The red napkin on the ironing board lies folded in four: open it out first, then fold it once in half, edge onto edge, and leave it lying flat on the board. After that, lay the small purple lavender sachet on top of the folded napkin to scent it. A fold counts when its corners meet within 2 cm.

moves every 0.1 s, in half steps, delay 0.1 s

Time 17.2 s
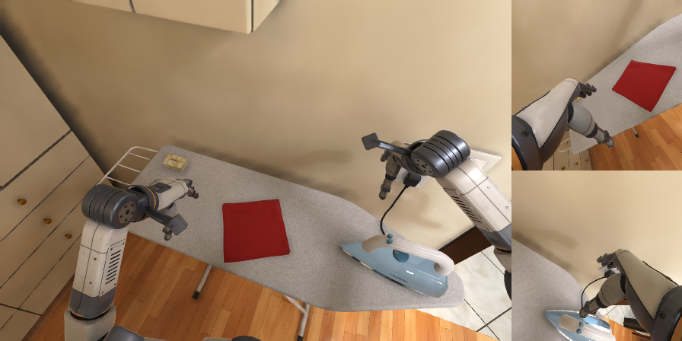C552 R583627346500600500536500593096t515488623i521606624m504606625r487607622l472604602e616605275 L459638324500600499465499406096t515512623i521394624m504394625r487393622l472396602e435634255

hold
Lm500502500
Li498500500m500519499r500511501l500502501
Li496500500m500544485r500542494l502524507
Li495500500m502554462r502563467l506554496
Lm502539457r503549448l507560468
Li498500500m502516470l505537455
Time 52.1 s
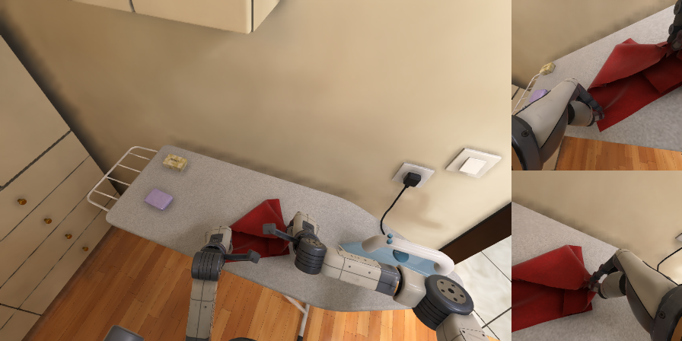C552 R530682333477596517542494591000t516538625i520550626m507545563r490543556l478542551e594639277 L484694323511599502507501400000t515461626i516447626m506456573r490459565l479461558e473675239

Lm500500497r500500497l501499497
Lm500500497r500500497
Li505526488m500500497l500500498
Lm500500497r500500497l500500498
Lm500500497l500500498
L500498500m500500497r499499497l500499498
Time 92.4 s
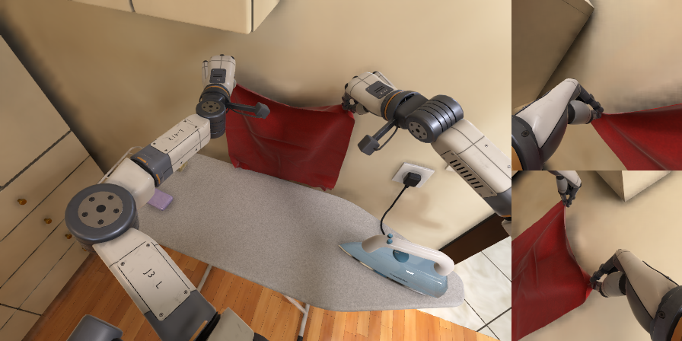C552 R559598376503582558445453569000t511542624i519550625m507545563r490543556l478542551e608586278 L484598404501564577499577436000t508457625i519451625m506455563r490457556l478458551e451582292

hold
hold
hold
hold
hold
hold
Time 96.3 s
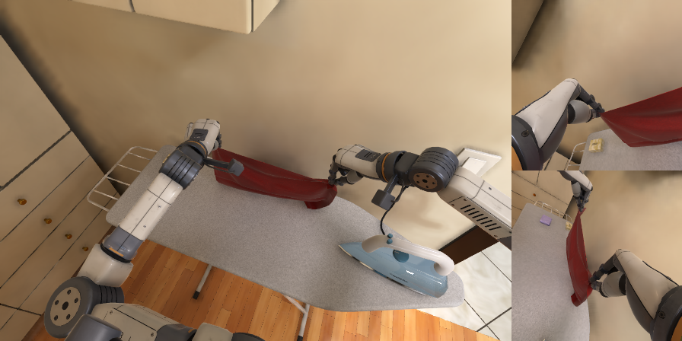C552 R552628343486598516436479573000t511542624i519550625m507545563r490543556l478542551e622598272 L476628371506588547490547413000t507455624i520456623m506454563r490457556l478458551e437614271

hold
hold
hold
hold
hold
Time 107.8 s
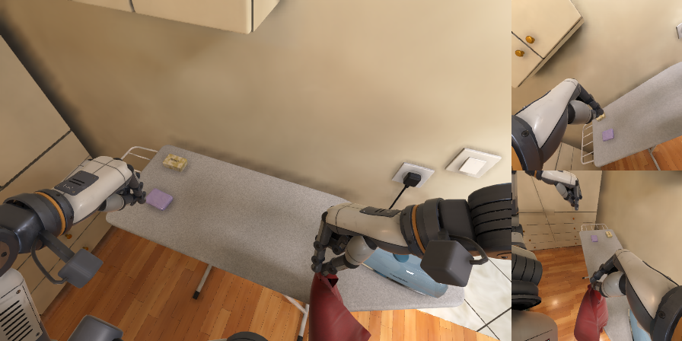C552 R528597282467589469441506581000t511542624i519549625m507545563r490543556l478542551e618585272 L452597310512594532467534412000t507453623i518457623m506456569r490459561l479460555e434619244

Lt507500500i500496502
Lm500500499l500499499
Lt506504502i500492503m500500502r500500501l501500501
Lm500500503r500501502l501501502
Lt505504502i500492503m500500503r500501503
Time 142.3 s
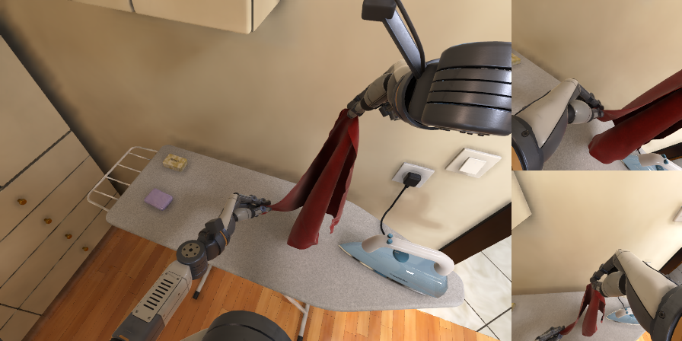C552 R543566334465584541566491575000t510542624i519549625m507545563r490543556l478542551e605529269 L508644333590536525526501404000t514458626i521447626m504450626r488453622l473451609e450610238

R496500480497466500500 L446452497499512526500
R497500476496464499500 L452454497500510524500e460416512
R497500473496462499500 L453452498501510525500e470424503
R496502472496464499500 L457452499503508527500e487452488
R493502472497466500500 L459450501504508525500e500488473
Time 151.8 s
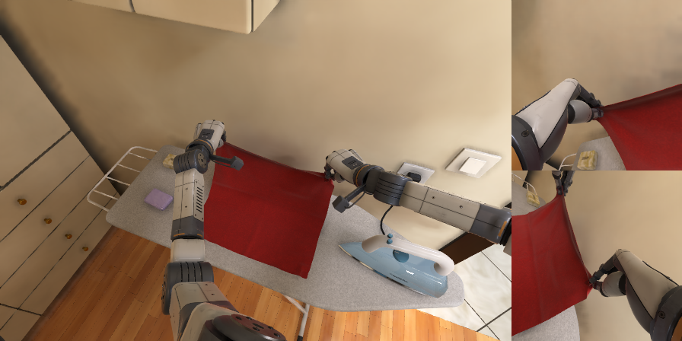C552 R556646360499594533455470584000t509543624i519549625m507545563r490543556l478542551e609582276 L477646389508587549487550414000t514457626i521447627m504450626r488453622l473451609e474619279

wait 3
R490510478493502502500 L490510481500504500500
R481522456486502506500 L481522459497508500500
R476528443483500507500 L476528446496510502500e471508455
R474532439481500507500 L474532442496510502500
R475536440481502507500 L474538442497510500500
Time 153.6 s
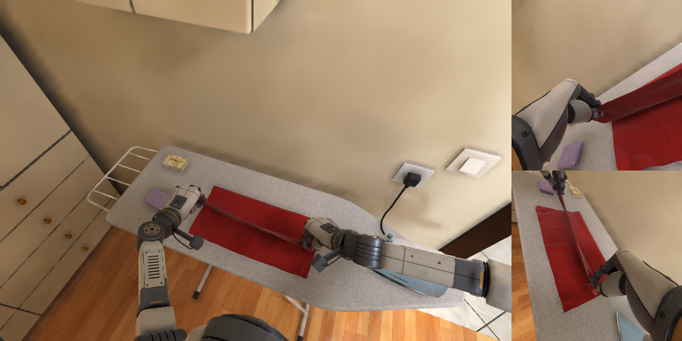C552 R540676319484599497462497592000t509543624i519549625m507545563r490543556l478542551e610599268 L461676351516588545471547417000t514457626i521447627m504450626r488453622l473451609e467624253

R488544468493502505500 L487546472499504501500
R490536475495502503500 L490536478
R492528482496502502500 L492526482500502500500
R497514492 L495514490
R500504497
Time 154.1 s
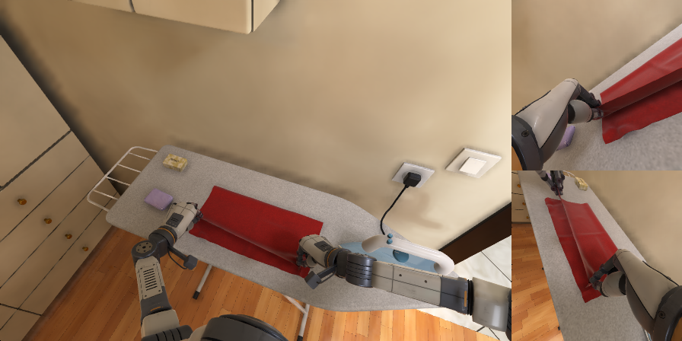C552 R537687312481598492464500593000t509543624i519549625m507545563r490543556l478542551e607607264 L459686345517588544469547417000t514457626i521447627m504450626r488453622l473451609e469626254

hold
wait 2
R503502497499498486500 L501502496497500500500
R507502493497498473500 L505504491496500502500
R507502490497500468500 L508506488
R507504490497500468500 L506506487496500502500
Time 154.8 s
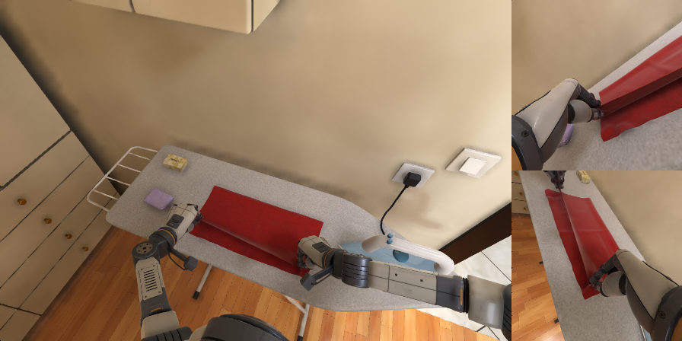C552 R538687311491599491463505593000t509543624i519549625m507545563r490543556l478542551e605606266 L459687344517589543469546417000t514457626i521447627m504450626r488453622l473451609e469626253

R504508493497498473500 L502508489496500502500
R501514493499498480500 L498512490493500502500
R496516496 L493516493492500503500
R490516502500500497500e481518491 L486514498495500503500
R488514505e481520488 L486512501495500503500
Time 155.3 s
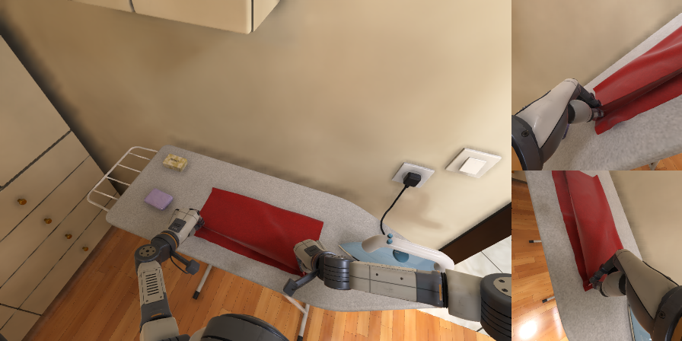C552 R539689309512599490465514593000t509544623i519549625m507545563r490543556l478542551e598606268 L459690340515591538468540414000t514457626i521447627m504450626r488453622l473451609e469626251

R489512506e482516490 L487508502
R493508505500500500500 L493504502497500500500
hold
R500500500 L500500500
hold
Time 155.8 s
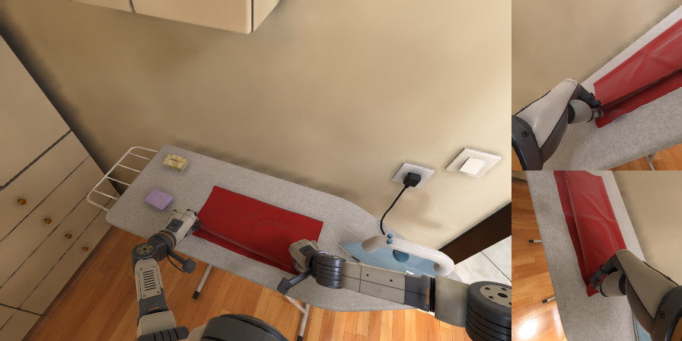C552 R537692310512599490465514592000t509544623i519549625m507545563r490543556l478542551e594609266 L457692340514593535467537413000t514457626i521447627m504450626r488453622l473451609e468625254

hold
R501502499t507511496i500487494 Lt502484494i499511496m501503498r499498500l499498500
R501502496t507501499i499497498m500499504r500500503l500499501e504510490 L499498499t501499498i500499499m500492500r499493500l497489501
R503502494t506488501i497514501m500499506r500497505l501498505e506514487 L499496499t501513499i500484500m500481500r499476501l498476501
R504502496t507483501i497520501m500498508r500498509l501498508e504510490 L499496499t500525500i500479500m500477501r499475500l500475500
Rt507484501i497518500m500499507 Lt500525500i500483500m500485500r501483500
Rt501492500m500500505r500500504 L500498497i500489499m500490500r501491499l502491499
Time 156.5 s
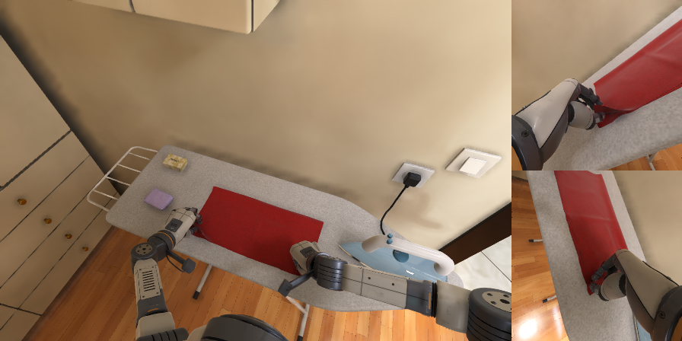C552 R537692309512599490465514593003t514534624i517560626m507543569r490540562l479540556e595611264 L457691340514593535467537413021t515469625i521433627m504432626r486432623l470429611e467625253

Rl500500501 Lt500506499i500495499m500495499r501495499
Rt499500500i499503500 L500498497
L501496499
Ri499502501
R500496500i499501501 L500498497
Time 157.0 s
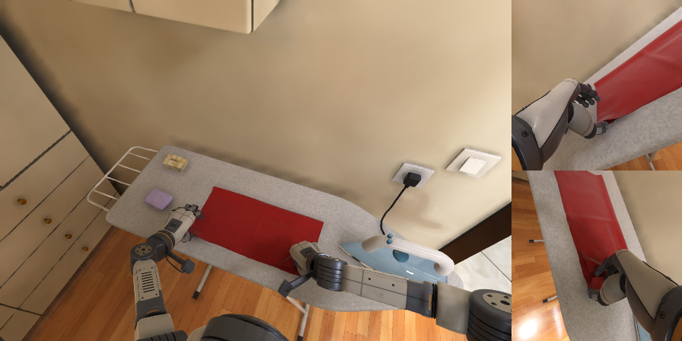C552 R537692309512599490465514592015t515526624i515569625m507543574r490540566l479539559e595611264 L457690340514593535467537413046t515484624i521423626m504423625r488422621l472421610e467624252

R500492500e505506494
R500490500i500498500e505510491 L499498499
R500492500i501497500e504506493 L500496500
R500492500 L499496499
R500492500 L499498499
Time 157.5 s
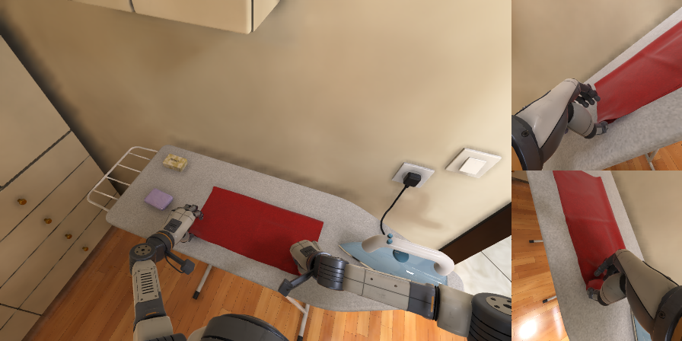C552 R537690309512599490465514593015t515526624i515569626m507543574r490540566l479539559e596612263 L457690339514593535467537413046t515484624i521423626m504423625r488422621l472421610e467624251

hold
hold
hold
R503472497 L497500489
R507444493 L492500479
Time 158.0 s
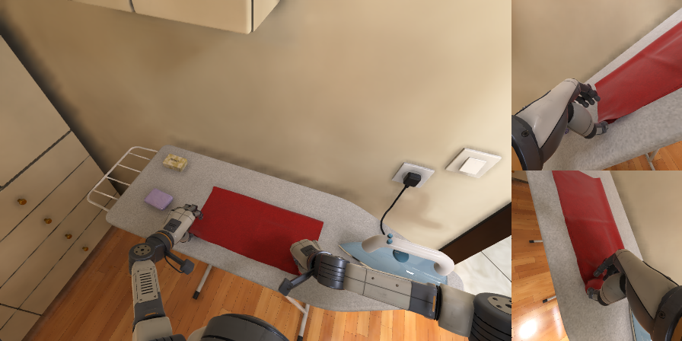C552 R537689309512599490465514592015t515526624i515568626m507543574r490540566l479539559e596612263 L456689339514593535467537413046t515484624i521423626m504423625r488422621l472420610e467624251

R515428486500502503500 L490496481497500503500
R520420480500502506500 L491486486496500504500
R526418475499500510500e562472497 L490480491495500506500
R530418470499500513500e566470492 L490476496493500507500
R531416469501502511500e564470488 L492474500492500509500
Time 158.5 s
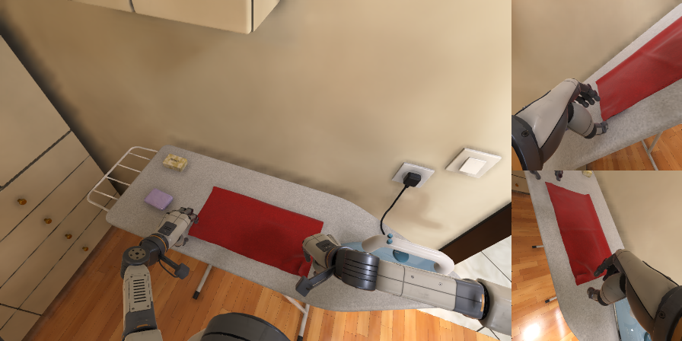C552 R542667304506599491465511593015t515526624i515568626m507543574r490540566l479539559e610606263 L453686335510594531466533412046t515484624i521423626m504423625r488422621l472420610e464623246

R531414469501502511500e560470484 L492474500492498509500
R531414469499502513500e558468480 L491474498493498507500
R531416469499502513500e554466479 L491476498493500507500
R531418471499502513500e553464477 L491476498493500507500
R531418471499502513500e548464476 L492476500493500507500
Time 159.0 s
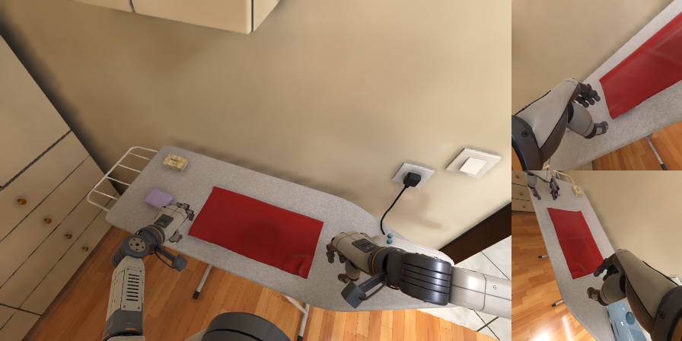C552 R550644296494599492465505594015t515526624i515568626m507543574r490540566l479539559e626598258 L450679334502597524464524410046t515484624i521423626m504423625r488422621l472420610e458618242

R527426473501502511500e543466476 L494486500
R524434476501502511500
R522442479500500508500 L500500500
R517450481499500507500
R513460485500500506500
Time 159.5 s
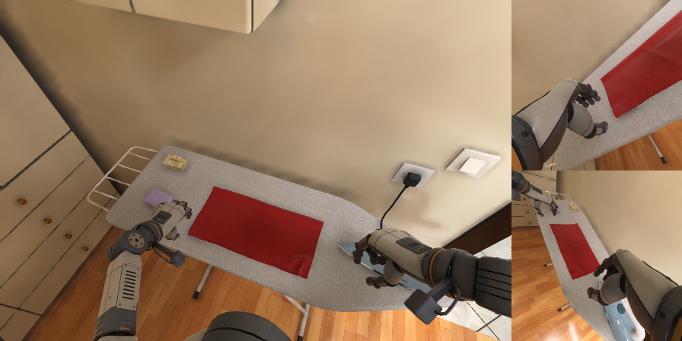C552 R557625289484598493466501594015t515526624i515568626m507543574r490540566l479539559e638589252 L449677334500598522464521409046t515484624i521423626m504423625r488422621l472420610e455616242

R512470489499500504500
R507484495
R501494499
hold
hold
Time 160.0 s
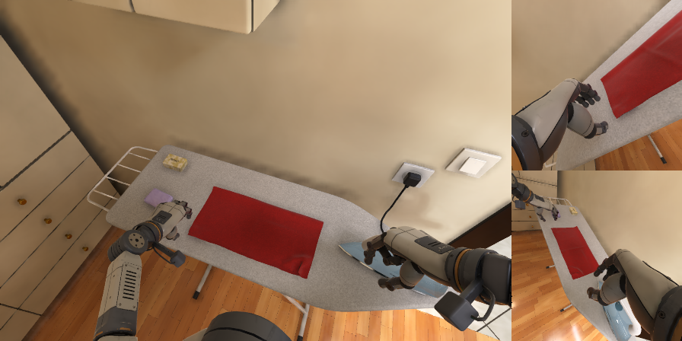C552 R559619287481598493466501594015t515526624i515568626m507543574r490540566l479539559e641585249 L449677334500598522464521409046t515484624i521423626m504423625r488422621l472420610e455616242

R500502500
R500504500 L500498500
R500510500e501510499 Le491502495
R500518500e500516500 Le488508492
R500522500e501522501 Le488514492
R500526500e500528500 L501498499e490518491
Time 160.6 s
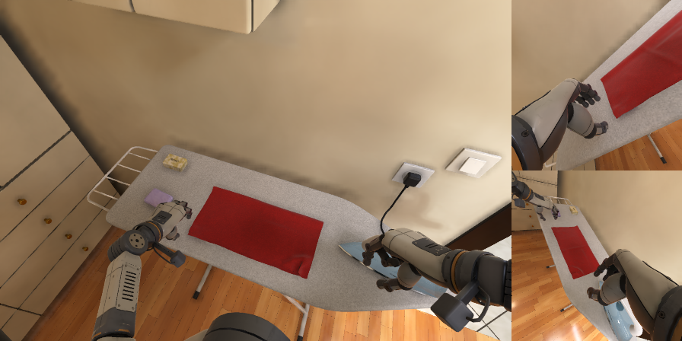C552 R559622287481598493466501594015t515526624i515568626m507543574r490540566l479539559e641587249 L449677334500598522464521409046t515484624i521423626m504423625r488422621l472420610e454617241

R500532500e500534500 Le490522491
R500536500e500538500 Le487524491
R500540500e500538500 Le487526494
R499540501e500538500 Le487524494
R500540500e501540499 L500500500e488524495
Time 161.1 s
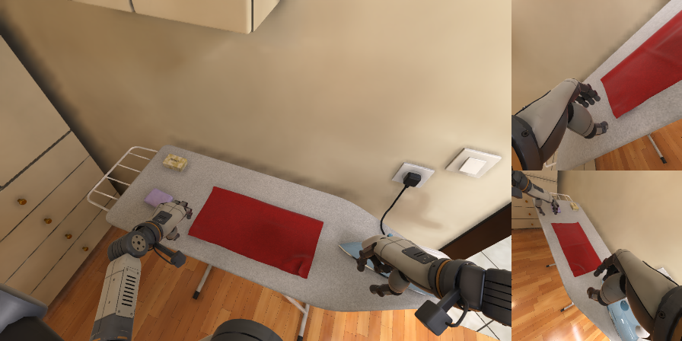C552 R559631287481598493466501594015t515526624i515568626m507543574r490540566l479539559e641597249 L449677334500598522464521409046t515484624i521423626m504423625r488422621l472420610e451623239

R500538500e501538499 Le488526495
R500538500e500538500 Le490528496
R500534500e500536500 L501500499e490524496
R500528500e500530500 Le491520498
R500522500e501524499 L500502500e493516499
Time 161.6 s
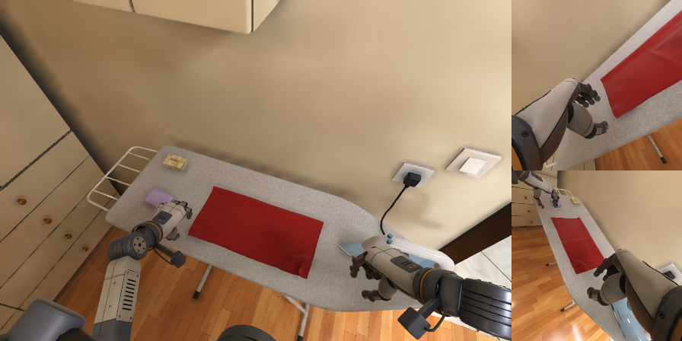C552 R559642287481598493467501594015t515526624i515568626m507543574r490540566l479539559e641607249 L449677334500598522464521409046t515484624i521423626m504423625r488422621l472420610e448630237

R500518500e501518499 Le496514502
R500512500e504512498
R500506500e500506500
hold
hold
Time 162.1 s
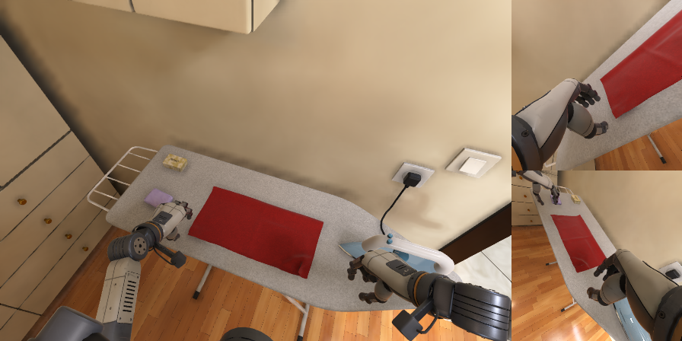C552 R559646287481598493466501594015t515526624i515568626m507543574r490540566l479539559e641612249 L449677334500598522464521409046t515484624i521423626m504423625r488422621l472420610e447633237

hold
L483504522498498509500t500512500i500488500m500488500r500488500l500488499
L463506547495496514500t500519500i500481500m500481500r500482501l500482496
L453508565494496519500r500484500
L447510571494494522500t500509500r500491500
L447510571494494522500
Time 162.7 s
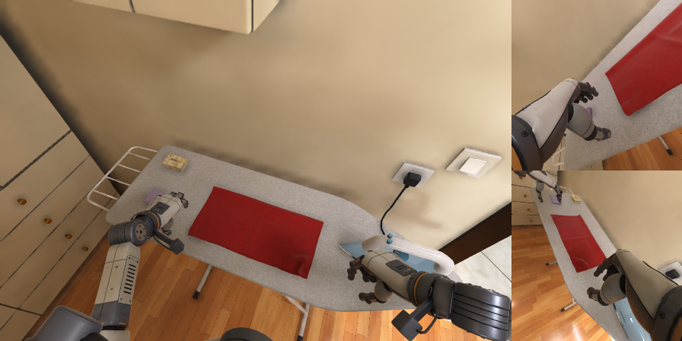C552 R559646287481598493466501594015t515526624i515568626m507543574r490540566l479539559e641612249 L442678342491598519464514408079t515500624i521405626m504406625r488406622l473406607e444631246

L450508565494494522500
L454506558495494520500
L460506548497496516500
L469506537498496514500
L475504531498496511500
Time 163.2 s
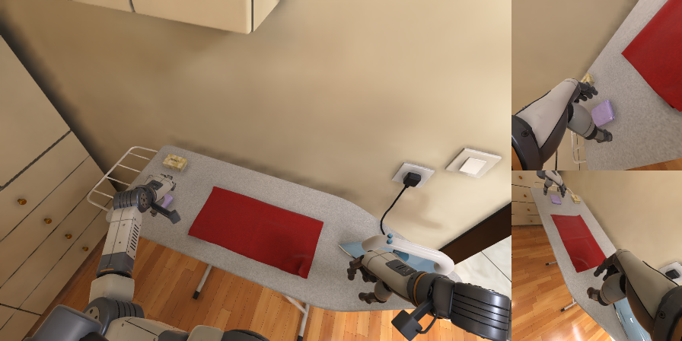C552 R559646287481598493466501594015t515526624i515568626m507543574r490540566l479539559e641612249 L428680359472595512467502406084t515503624i521404626m504404625r487402622l473406607e444625266

L487502518
hold
hold
hold
L493520507
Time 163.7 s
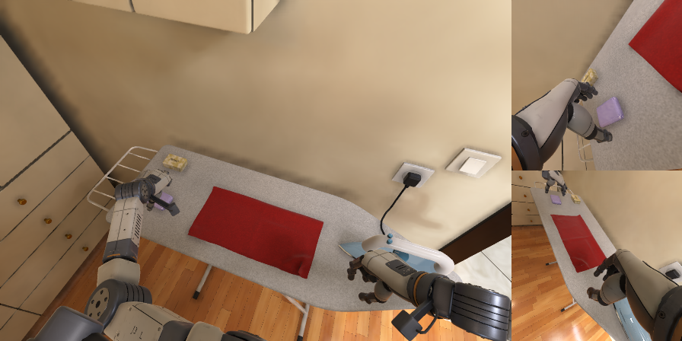C552 R558646287481598493466501594015t515526624i515568626m507543574r490540566l479539559e641612249 L425681363468594510469499405084t515503624i521404626m504404625r487402622l473406607e445624272

L487540515
L485544516
L487540515501500501500
L489534512
L492526509
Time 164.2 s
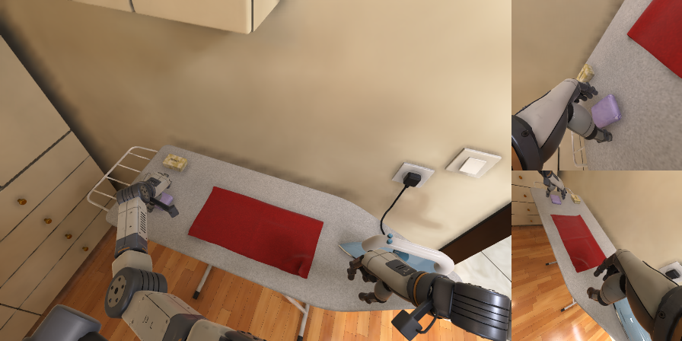C552 R559646287481598493466501594015t515526624i515568626m507543574r490540566l479539559e641612249 L422690366468594510468500405084t515503624i521404626m504404625r487402622l473406607e451627279

L496516504
hold
hold
hold
Lt500488500i500511500m500512500r500511500l499513502
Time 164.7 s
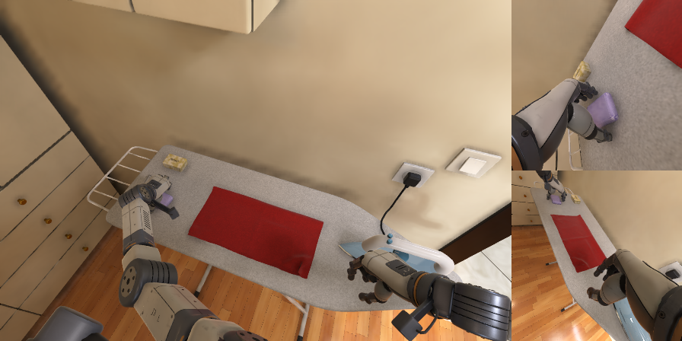C552 R559646287481598493466501594015t515526624i515568626m507543574r490540566l479539559e641612249 L421693367467594511468500405084t515503624i521404626m504404625r487402622l473406607e454627283

hold
Lt500489500i500510500m500512500r500511499l500512501
Lt500490500i500511500m500512500r500511500l500511500
Lt500490500i500511500m500512500r500512500l500510500
Lt500490500i500511500m500512500r500512500l500504500
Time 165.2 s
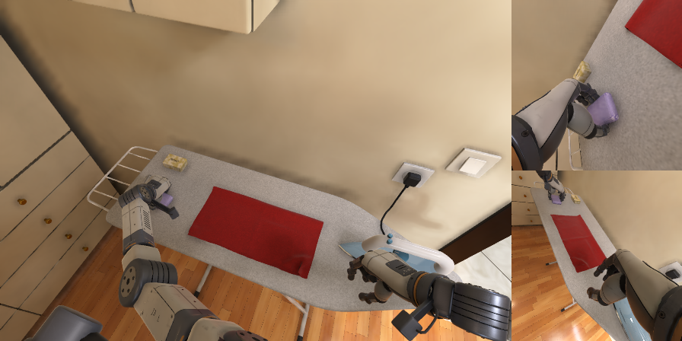C552 R559646287481598493466501594015t515526624i515568626m507543574r490540566l479539559e641612249 L421693367467594511468500405053t515488625i521420626m504421625r488419622l472425610e454627283

Lt500490500i500506500m500505500r500505500l500503500
Lt500490500i500506500m500506500r500505500
Lt500498499i500504499m500503499r500507500l500504500
Lt501493499i500508499m500506499r500508500l500505500
Lt501490498i500509499m500506499r500507500l500505500
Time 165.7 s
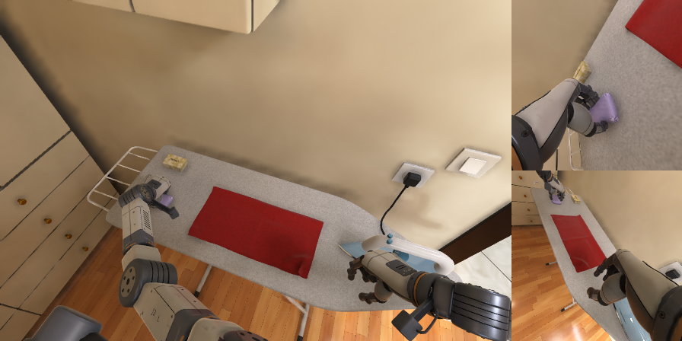C552 R559646287481598493466501594015t515526624i515568626m507543574r490540566l479539559e641612249 L421693367467594511468500405040t515483625i521428626m504428626r488432622l472431609e454627283

hold
Lt500490498m501505499l500502500
Li499506499r500503500l500502500
Lt500492499m500504499
Lt501492499m500504499l501502500
Li500505499m500504499r500502499
L507488498r500502499l500502500
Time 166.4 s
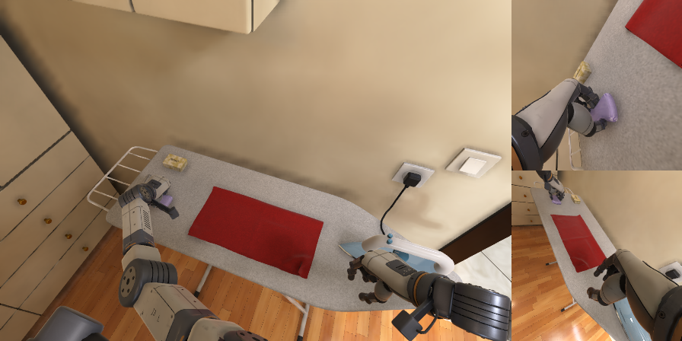C552 R559646287481598493466501594015t515526624i515568626m507543574r490540566l479539559e641612249 L421693367467594511468500405029t515477624i520434626m504433625r487438622l472437610e454627283

L524464494t500495499
L546446488t500496500i500503500m500503500r500502500
L564440482t500497500
L581450479t500497500l500501500
L592468475i500504499m500503499r500501500l500502500
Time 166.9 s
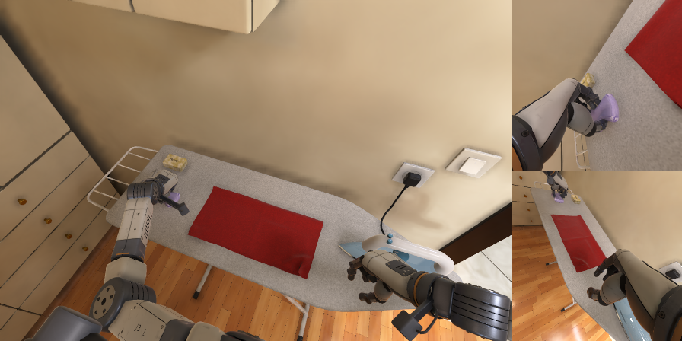C552 R559646287481598493466501594015t515526624i515568626m507543574r490540566l479539559e641612249 L432681364467594511469500405029t515479625i521434626m504434626r487441622l472438609e447625273

L596486473r500501500
L600496472r500501500
L600500472
L598502472m500502500
L598500472500502497500
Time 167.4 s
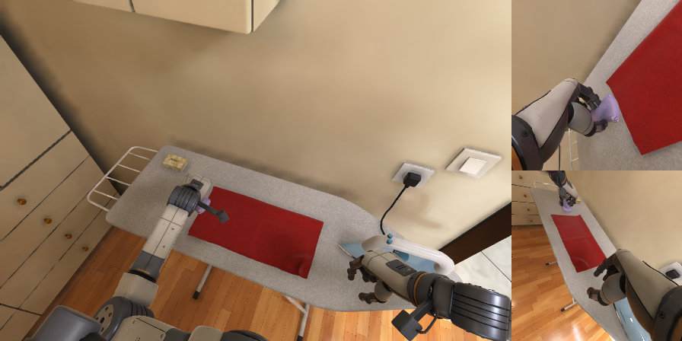C552 R559646287481598493466501594015t515526624i515568626m507543574r490540566l479539559e641612249 L459679357466594511469500405029t515479625i521434626m504435625r487442622l472440609e446630265

L598500472
L596502473
L599502473r500501500
L592510475
L581522479
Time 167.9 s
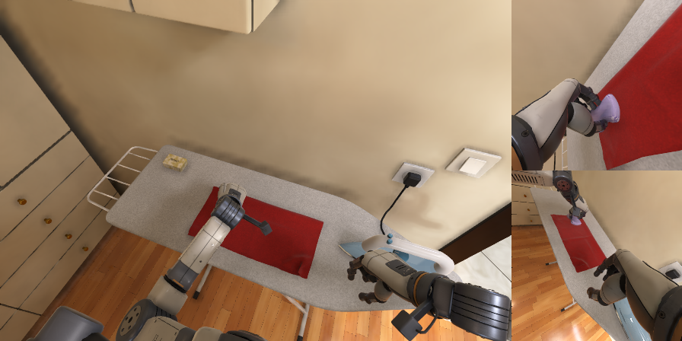C552 R559646287481598493466501594015t515526624i515568626m507543574r490540566l479539559e641612249 L486679350467594511468500405029t515479625i521434626m504436626r487442622l472440609e454639266

L564536482
L546544488499500499500
L532546491
L524540494
L515528495
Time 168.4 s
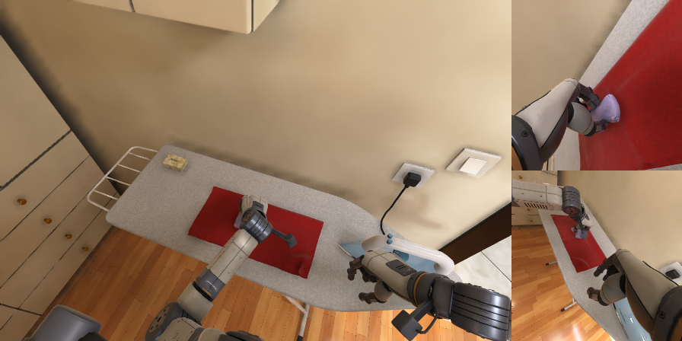C552 R559646287481598493466501594015t515526624i515568626m507543574r490540566l479539559e641612249 L500689346467594510468499405029t515479625i521434626m504436626r487443622l472440609e465647266

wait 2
L500502500
hold
Lt500498500i500501500m500500499r500497501l500497501
Lt500506500i500490500m500489500r500489502l499489502
Lt500514500i500479500m500480500r500477501l500477501
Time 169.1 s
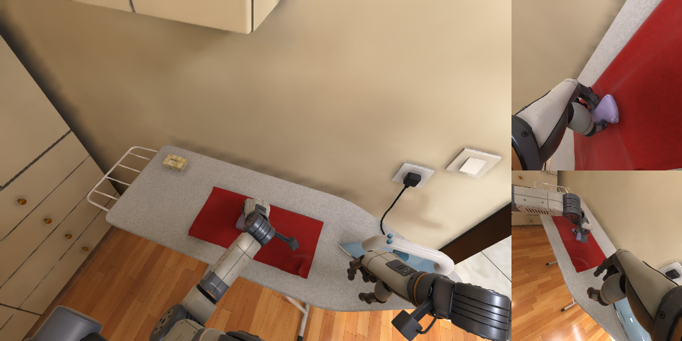C552 R559646287481598493466501594015t515526624i515568626m507543574r490540566l479539559e641612249 L501692345468594510468500405031t515480625i521434626m504435626r487442622l472440610e466648265

Lt501515499i500478499m500478499r500474500l500476499
Lt501513499i500483499m500483499l501481497
Lt500506499i500493499m500492499r500489499l501489497
Lt500501500i500499500m500498500r500493499
hold
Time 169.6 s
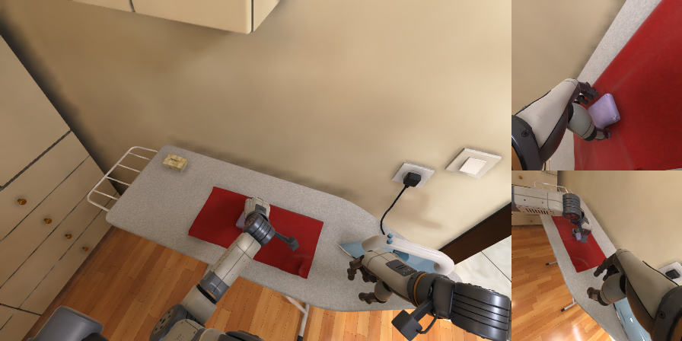C552 R559646287481598493466501594015t515526624i515568626m507543574r490540566l479539559e641612249 L501692345468594510468499405076t515499624i521408625m504408625r487413623l472410609e466648265

hold
hold
L505472497
L507442495
L490426491500498500500
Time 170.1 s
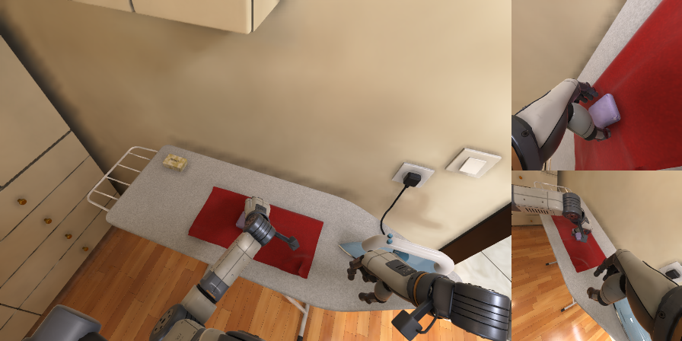C552 R559646287481598493466501594015t515526624i515568626m507543574r490540566l479539559e641612249 L502689345468594510468500405074t515498624i521409626m504408625r487408622l472407608e466648265

L467426486500496497500
L440440483498496496500
L420456485498496496500
L407464484498494496500
L407468484497494495500
